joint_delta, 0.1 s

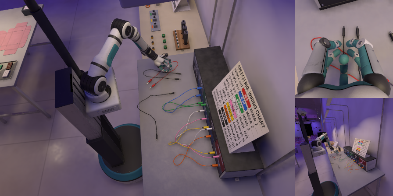R joints -46 64 92 -79 41 -72, 579 311 918, 59 -31 -75, -81 -25 -54, 26, tips 0 -24 147, 23 -8 147, 10 14 147, 12 -17 93, -17 -5 147. Torso joints 876. Base. Camera 300 -763 2225, 3 54 -84, 96 -24 -13

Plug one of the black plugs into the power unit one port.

R501502500496499506499t500500500i500500500m500500500r500500500l500500499 B500500500
